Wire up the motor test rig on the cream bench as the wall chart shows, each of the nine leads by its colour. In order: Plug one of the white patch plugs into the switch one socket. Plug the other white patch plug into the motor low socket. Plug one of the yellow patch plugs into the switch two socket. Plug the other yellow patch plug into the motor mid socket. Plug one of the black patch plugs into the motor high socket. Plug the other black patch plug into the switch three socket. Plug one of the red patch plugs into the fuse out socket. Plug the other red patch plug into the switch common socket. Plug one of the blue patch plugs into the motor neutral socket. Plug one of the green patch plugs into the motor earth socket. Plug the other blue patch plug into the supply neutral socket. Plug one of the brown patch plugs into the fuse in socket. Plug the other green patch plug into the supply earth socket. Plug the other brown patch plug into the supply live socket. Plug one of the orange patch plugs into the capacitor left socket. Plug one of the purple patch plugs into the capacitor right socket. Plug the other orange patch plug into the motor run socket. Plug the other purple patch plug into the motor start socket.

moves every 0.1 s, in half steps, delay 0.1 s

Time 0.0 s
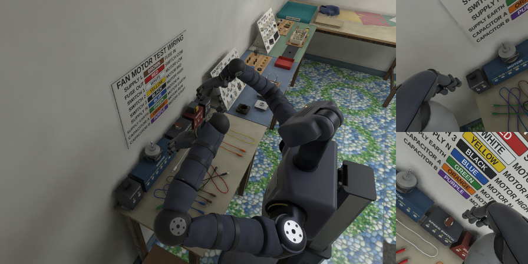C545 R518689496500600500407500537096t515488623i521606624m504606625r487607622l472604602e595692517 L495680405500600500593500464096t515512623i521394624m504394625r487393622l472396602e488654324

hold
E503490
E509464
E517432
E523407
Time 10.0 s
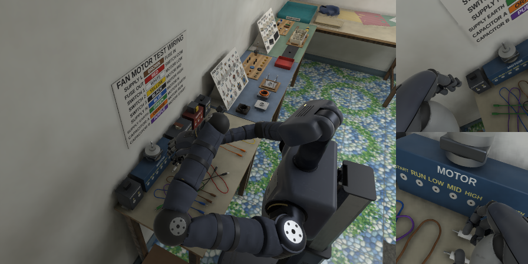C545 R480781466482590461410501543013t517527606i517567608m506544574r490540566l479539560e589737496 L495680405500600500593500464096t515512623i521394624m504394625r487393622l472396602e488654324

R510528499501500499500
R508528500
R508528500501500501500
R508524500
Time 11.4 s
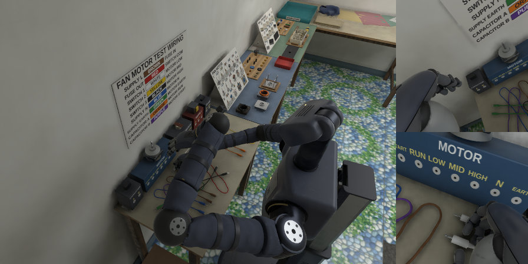C545 R483791466482591462410500543013t517527606i517567608m506544574r490540566l479539560e592740494 L495680405500600500593500464096t515512623i521394624m504394625r487393622l472396602e488653324

R500504500
R501506499
hold
R500500500
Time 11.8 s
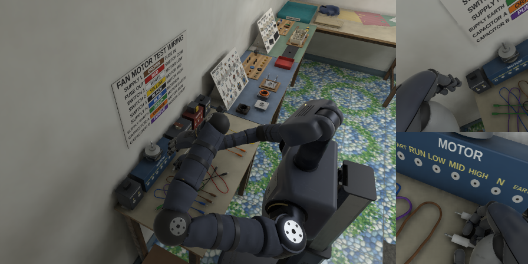C545 R483792466482591462410500543013t517527606i517567608m506544574r490540566l479539560e592740494 L495679405500600500593500464096t515512623i521394624m504394625r487393622l472396602e488653324

hold
hold
hold
hold
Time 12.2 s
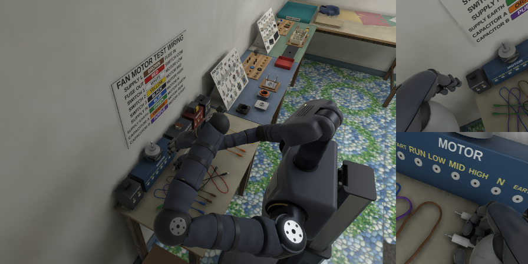C545 R483792466482591462410500543013t517527606i517567608m506544574r490540566l479539560e592740494 L495680405500600500593500464096t515512623i521394624m504394625r487393622l472396602e488653324

hold
Rt500502500i500497500
Rt500505500i501495500
Ri501495500
R501500499i501495500
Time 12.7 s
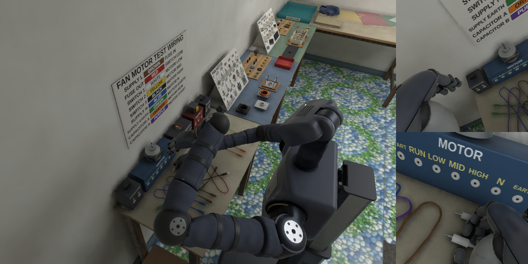C545 R483792466482591462410500543010t517529606i518565608m506544574r490540566l479539560e592740494 L495680405500600500593500464096t515512623i521394624m504394625r487393622l472396602e488653324

Ri500495500
R500502500t500501500i500495500
Rt500502500i500495500
R500504500t500503500i501495500
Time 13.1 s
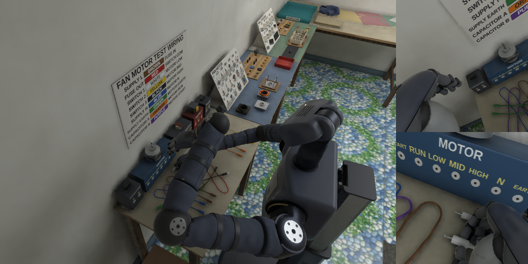C545 R483792466482591462410500543003t517533606i518559608m506544574r490540566l479539560e592740494 L495679405500600500593500464096t515512623i521394624m504394625r487393622l472396602e488653324

Rt500499500i500499500
Rt500501499i500498498m500500499r500500499l500500499
R501504499t500503498i500497497m500500497r500500497l500500497
hold
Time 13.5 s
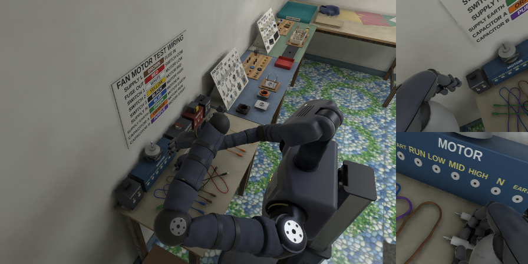C545 R483792466482591462410500543002t517533606i519557608m506544574r490540566l479539560e592740494 L495679405500600500593500464096t515512623i521394624m504394625r487393622l472396602e488653324

Rt500503499m500500497r500500497l501500497
Rm500500497r500500497l501501498
Rm500500497r500500497l501501498
Rt500503499i501496499m500500497r500500497l500500498
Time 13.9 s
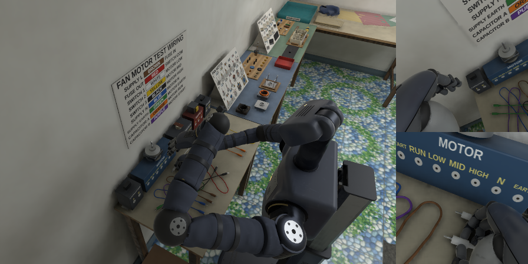C545 R483792466482591462410500543001t518534606i519557607m506544570r490540562l479540556e592740494 L495679405500600500593500464096t515512623i521394624m504394625r487393622l472396602e488653324

Rt501507497i502492497m500500497r500501497l500500498
R500500500t501511494i502489494m500500497l500500498
R500496500i502489494m500500497r500501498l500501498
R499488501t501511495m500501498r500501498l500501498
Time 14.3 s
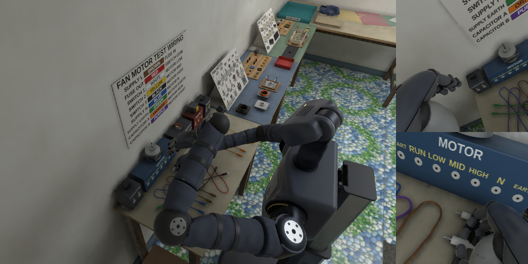C545 R483792466482591462410500543000t518535606i519556607m506544566r490541559l479540554e592740494 L495679405500600500593500464096t515512623i521394624m504394625r487393622l472396602e488653324

R499482501t501507497i501493497m500501498l500501498
R499480499t501505498i497494498r500501498
R499480499
R500480500i499495497r499501499
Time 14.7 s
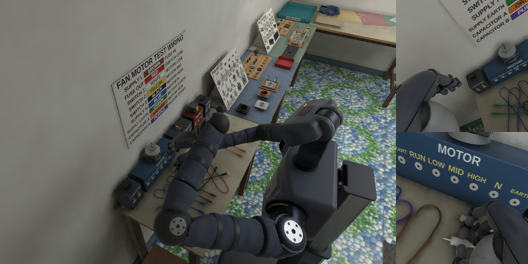C545 R483789466482591462410500543001t517535606i520556608m506545563r490542557l478541551e592739495 L495680405500600500593500464096t515512623i521394624m504394625r487393622l472396602e488653324

R501486501r499501499
hold
hold
hold
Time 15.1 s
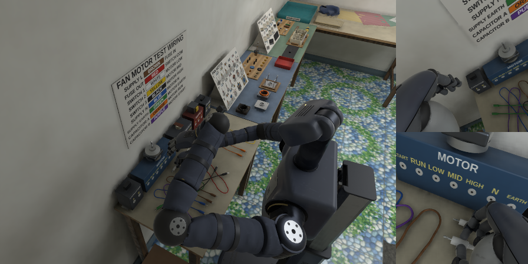C545 R483786466482591462410500543001t518535606i519556608m506545563r490543556l478542551e592738495 L495679405500600500593500464096t515512623i521394624m504394625r487393622l472396602e488653324

R501496504497506497500
R504490510496514496500
R505484514496522493500
R507482521495526491500
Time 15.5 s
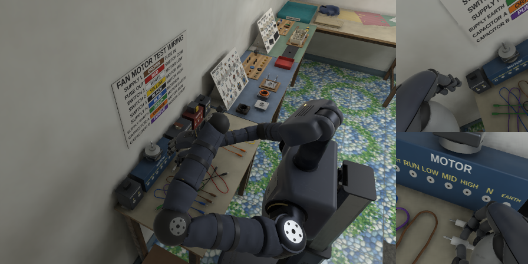C545 R483785468481591462413503549001t518535606i519556608m506545563r490543556l478542551e592739495 L495680405500600500593500464096t515512623i521394624m504394625r487393622l472396602e488653324

R508482523493528490500
R509484521493530490500
R507484521495530491500
R508486520493530493500
